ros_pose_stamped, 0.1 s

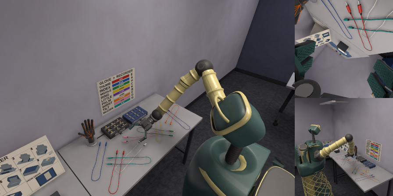R 670 4 192, 13 89 -43, -93 -4 -36, 112. Base. Camera -9 565 1152, 58 -58 -58, -70 -72 3
pose: {position: {x: 0.6697, y: 0.0035, z: 0.1919}, orientation: {x: -0.671, y: 0.515, z: 0.259, w: 0.466}}
gripper: {position: 0.1119}
base: {forward: 0.0000, left: 0.0000, turn_left: 0.000}

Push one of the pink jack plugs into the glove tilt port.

pose: {position: {x: 0.6873, y: -0.0068, z: 0.1737}, orientation: {x: -0.601, y: 0.579, z: 0.270, w: 0.481}}
